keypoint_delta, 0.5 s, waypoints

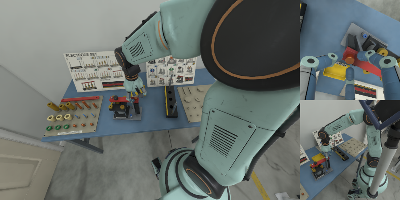R -82 455 348, -1 100 0, -100 -1 4, 32, tips 0 -24 147, 21 12 147, -21 12 146. Base. Head -24 54. Camera 1520, 0 81 58, 100 0 0

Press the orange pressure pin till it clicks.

R500507500497500500506500500t500502500i498499500m502499500 B500500500
